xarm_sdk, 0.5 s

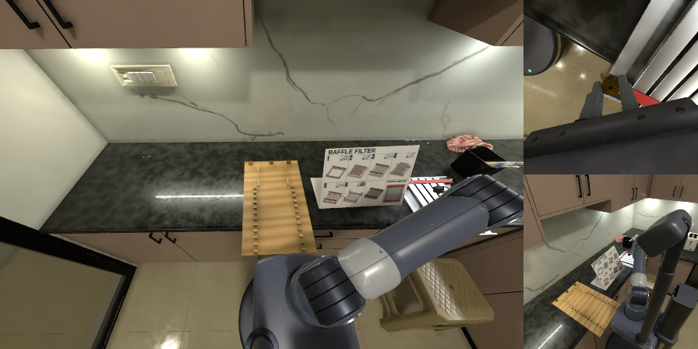R 323 -581 80, 0 0 -100, 74 -68 0, 25. Base. Head 0 52. Camera 16 151 787, 62 0 -78, 0 -100 0
arm.set_servo_cartesian([323.1, -581.3, 80.1, -180.0, 0.0, 47.5])
arm.set_gripper_position(193)
base.move(0.0, 0.0, 0.0)
head.move(0.0, 51.5)

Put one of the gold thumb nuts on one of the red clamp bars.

arm.set_servo_cartesian([315.6, -587.1, 76.2, -180.0, 0.0, 47.5])
arm.set_gripper_position(0)
base.move(0.0, -0.1, 0.0)
